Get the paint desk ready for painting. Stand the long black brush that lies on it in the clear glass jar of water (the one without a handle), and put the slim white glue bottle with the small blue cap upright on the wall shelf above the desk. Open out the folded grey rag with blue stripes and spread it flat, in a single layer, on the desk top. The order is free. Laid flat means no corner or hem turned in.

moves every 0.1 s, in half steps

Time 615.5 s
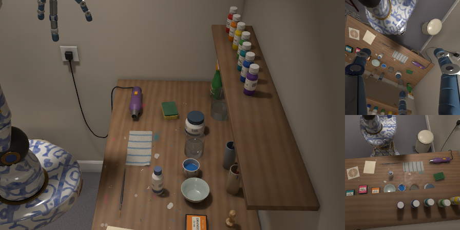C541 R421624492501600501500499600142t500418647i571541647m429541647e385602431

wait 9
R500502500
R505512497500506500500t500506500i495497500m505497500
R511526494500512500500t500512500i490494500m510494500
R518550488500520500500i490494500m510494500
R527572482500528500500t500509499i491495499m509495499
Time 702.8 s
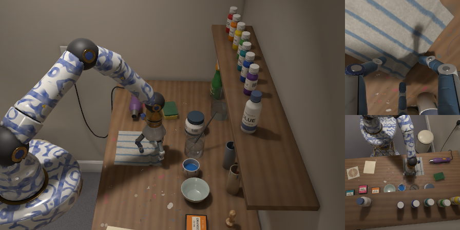C541 R489766501500600500600500500079t500452647i541524647m459524647e434645484

R503520497
R504518499e505514505
R504512499502500500500e503512505
R500506498e500504502
hold
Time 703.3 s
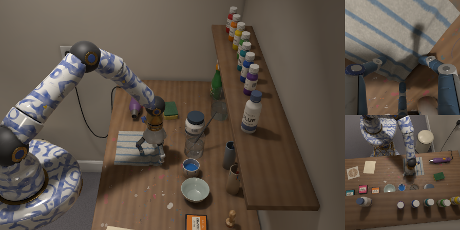C541 R489770501500600500600500501079t500452647i541524647m459524647e435648485

hold
hold
R500502500
R500506500
R500510500
R500510500
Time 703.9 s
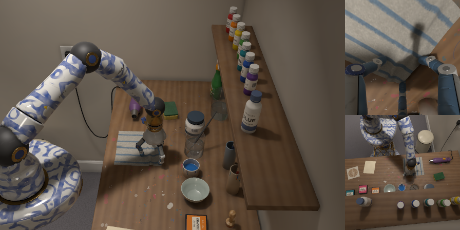C541 R489771501500600500600500501079t500452647i541523647m459524647e436649485

R500512500
R500500500
hold
Ri500501500
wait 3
R500502498
Rt500497500i502502500m498501500
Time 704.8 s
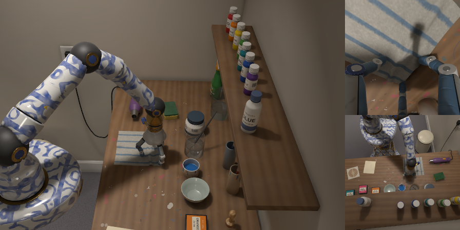C541 R489771501500600500600500501080t500452647i541524647m459524647e436649485

R498504500i503502500
R498504502m497502500
R497502505t500497500i505503500m495503500
R497502505t500498500m495503500
R497502505t500496500i507503500m493504500
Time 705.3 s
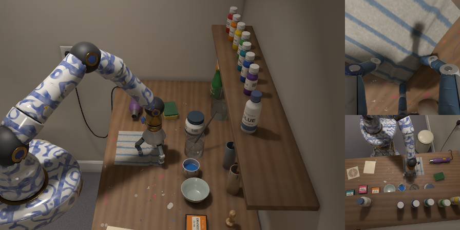C541 R489771501500600500600500500087t500448647i544526646m456526646e435649485

R497502505t500498500
R497502505t500496500i509504499m491504499
R497502505t500498500i508503499
R497502505t500495500i510504499m491504499
R497502505
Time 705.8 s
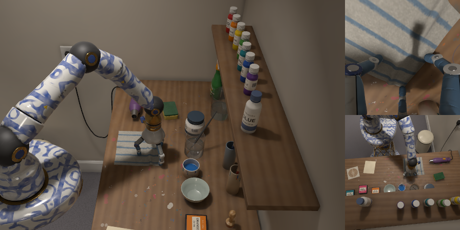C541 R488772503500600500600500500102t500444647i552530646m448530646e435649486

Rm495502500
Ri503501501m497501501
Ri501500501m499500501
Ri499499501
Rt500504500i495497501m505497501
R500494500t500510500i485492501m514492501
R500486500t500499500i496498500m504498500
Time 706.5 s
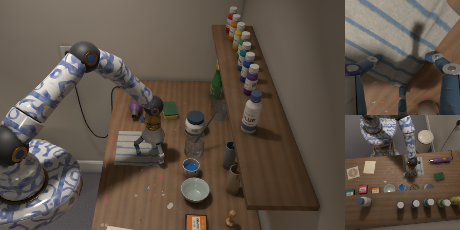C541 R488771503500600500600500501100t500445647i552530647m449529647e434649486

R500468502t500501500i495497500m505497500
R501450506t500493500i505503499m495503499
R502436520t500490500i508505500m491505500
R502428536t500485500i513508500m486508500
R501424553t500482500i515509500m484509500
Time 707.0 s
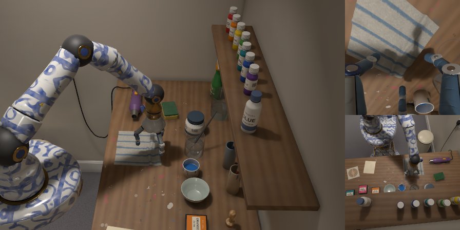C541 R488758507500600501600500501112t500435647i555532647m445532647e430642485

R503424563t500485500i516509499m484509499
R504424569
R502424569t500494500
R502424569t500496499
R505422571t500498500
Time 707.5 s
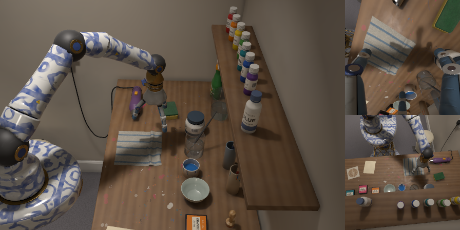C541 R489738524500600500600500501142t500418647i571541646m429541646e425640487

R505424571
R504428567
R503446551
R501466533
R501484516500500502500
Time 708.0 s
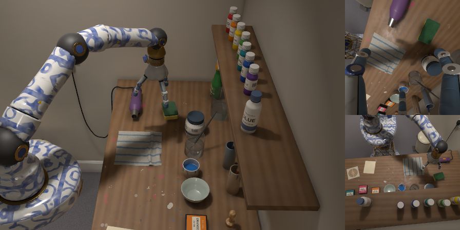C541 R489722539500600500600500501142t500418647i571541646m429541646e426644489

R501494506
hold
hold
R498508492500500498500t500502500i497499501m503499501e489498504
R499520484t500507500i492496501m508496501
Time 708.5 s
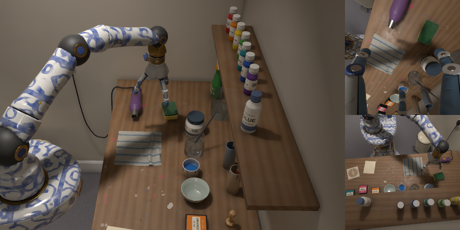C541 R489722539500600500600500500142t500418647i571541646m429541646e426645490

R500538471501500494500t500512500i488493501m511494501
R499554459500500492500t500511500i490494500m510494500
R498564451500500492500t500509499i491495499m509495499
R499566449500500492500t500506499i491495499m509495499
R501568447500500490500t500505500i491494500m509495500
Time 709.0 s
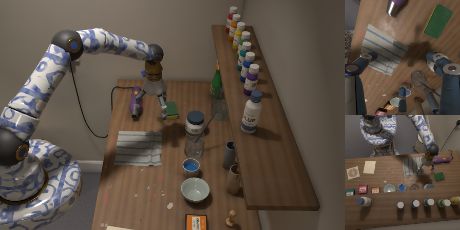C541 R489736529506600500600494500114t500434647i555532647m444532647e422641489

R499568447500500490500t500506500i490494500m510494500
R497568447500500490500t500507500i489494500m511494500
R499568447498500490500t500508500i490494500m510494500
R497566449498500492500t500508500i490494500m510494500
R497562456501500494500t500509500i496497500m504497500
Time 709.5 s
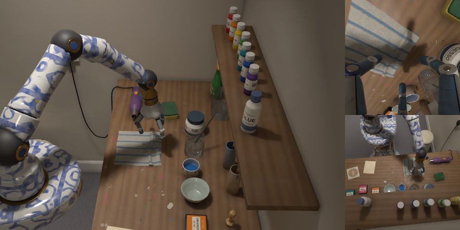C541 R489754515514599500599486500085t500444647i541524647m459524647e423641489

R494556464501500496500t500509500i496498500m504498500
R494548473t500509500i497498500m504498500
R494542483i499500500m501500500
R497534488t500505500i492495499m508495499e506520511
R499524496t500502500i498499500m502499500e502516510
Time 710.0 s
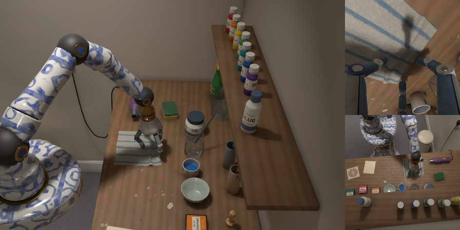C541 R488766509516599500599484500070t500455647i536521647m463521647e426645489

R500514500t500502500i497499500m503498500e501510506
R500506500t500503500i502501500m498501500e502504502
hold
hold
hold
R500502500
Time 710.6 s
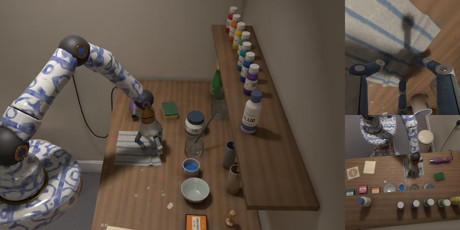C541 R488768509516599500599484500066t500459647i535520646m464520646e426647490

R500506500
R500510500
R500512498
R500510498
R500500500
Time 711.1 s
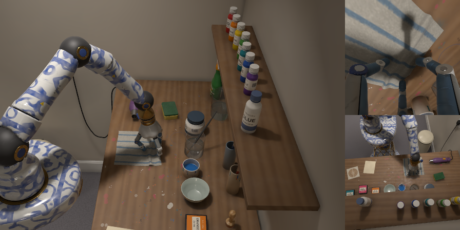C541 R488770509515599500599485500065t500460646i535520646m464520646e427648490

hold
hold
Rt500499500
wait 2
R500502500500500498500
hold
R500504498498500502500t500499501
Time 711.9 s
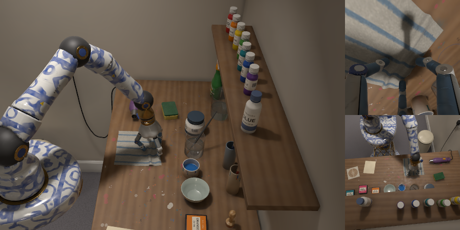C541 R488770509516599500599484500065t500460646i535520646m464520646e427648491

R498504498499500506500t500498501
R496506499500500508500
R496506501500500508500
R496506501500500508500
R496506499500500508500t500496501
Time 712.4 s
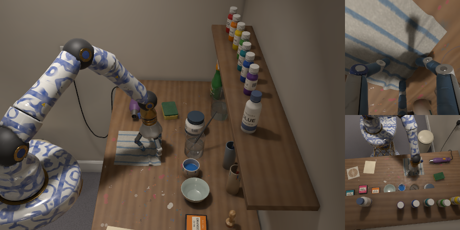C541 R487771509508600500600492500065t500461646i535520646m464520646e429649490

R496506499502500508500
R496506499502500508500t500496501
R496508501500500508500t500496501
R496508501499500506500t500494500i502501500m498501500
R496506501t500493500
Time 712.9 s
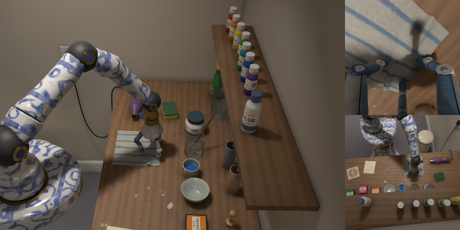C541 R486772509502600500600498500067t500459646i536521646m464521646e432650489

R497506503500500502500t500492500
R497504505t500492501i503502501m497502501
R497504505t500493501i505503501m496502501
R497504505t500494501i507503501m496502501
R497506505t500495500i508503500m496502500
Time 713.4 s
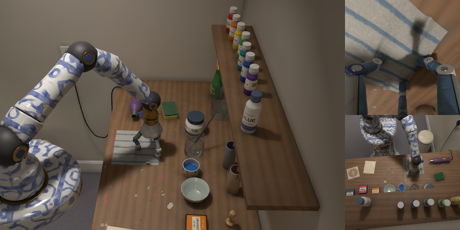C541 R486772510501600500600499500075t500451647i537522646m461522647e432651489

Rt500496500i508503501
Rt500497500i507503501m496502500
Rt500498500i507503501m496502500
hold
R498504500t500499500i507503501
R498494500i508503501m497502501
R500482502i502500500m499500500
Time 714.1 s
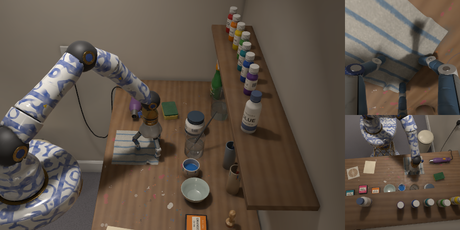C541 R485771510501600500600499500083t500450647i543525647m458524647e432650489

R501462504t500505500i491495499m507496500
R498444509t500508499i486492498m511494499
R493428526t500498502i498499502m501500502
R491420543t500477502i520512503m480512503
R490414557t500464500i531518501m466519500
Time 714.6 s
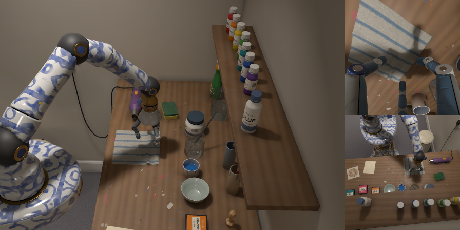C541 R484756515501600500600499500082t500448649i541523649m459524649e426642488

R488412566t500472499i531518498m470517498
R488412568t500486498i519511497
R486412568498498502500t500493498
R487416564e480500510
R488424560t500498499
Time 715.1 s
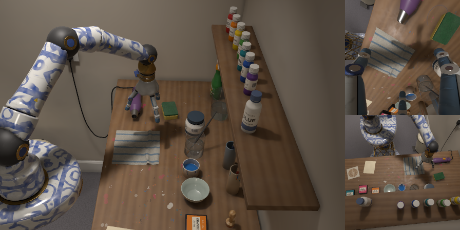C541 R481733532501600500600499501142t500417647i571541647m429541647e419639489

R490442547
R494462530
R497482513
R499494504
hold
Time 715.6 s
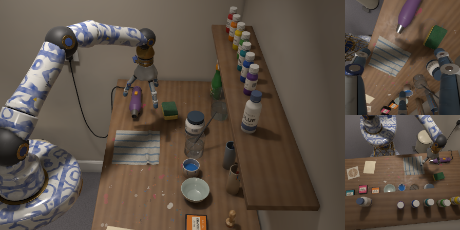C541 R479724540500600500600500501142t500417646i571541647m429541647e418639490

hold
hold
hold
hold
hold
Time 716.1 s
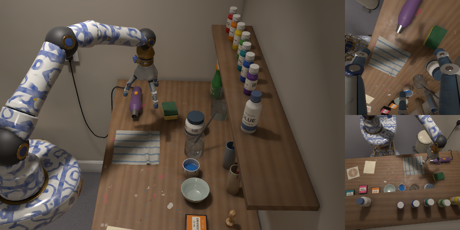C541 R479724540500600500600500501142t500417646i571541647m429541647e418640490

R500500500
hold
hold
hold
hold
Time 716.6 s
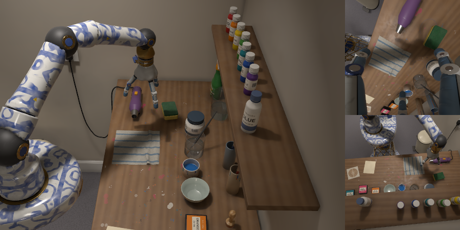C541 R479724540500600500600500501142t500417646i571541647m429541647e418640490

done
